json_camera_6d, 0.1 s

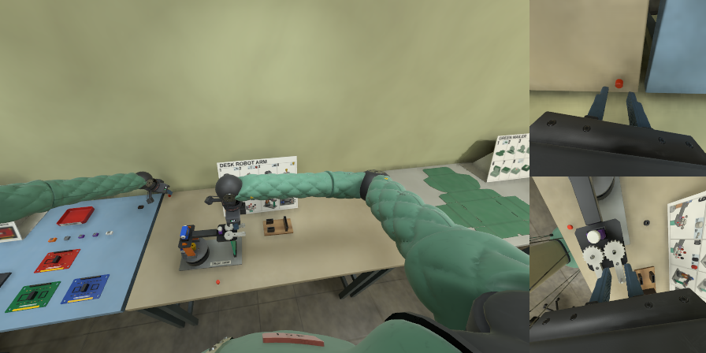R -115 188 717, 0 72 69, -11 -69 72, 24. L -582 95 1060, 7 37 93, -99 -11 11, 33. Base. Camera 844, 0 -72 -69
{"right": {"position": [-0.115, 0.188, 0.717], "rotation": [-0.994, 0.072, -0.082, -0.109, -0.686, 0.719], "gripper": 0.024}, "left": {"position": [-0.582, 0.095, 1.060], "rotation": [-0.142, 0.924, -0.356, -0.988, -0.109, 0.113], "gripper": 0.033}, "base": [0.000, 0.000, 0.000]}

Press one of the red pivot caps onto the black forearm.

{"right": {"position": [-0.125, 0.179, 0.682], "rotation": [-0.994, 0.072, -0.082, -0.109, -0.686, 0.719], "gripper": 0.033}, "left": {"position": [-0.582, 0.095, 1.059], "rotation": [-0.142, 0.924, -0.355, -0.988, -0.109, 0.113], "gripper": 0.033}, "base": [0.000, 0.000, 0.000]}
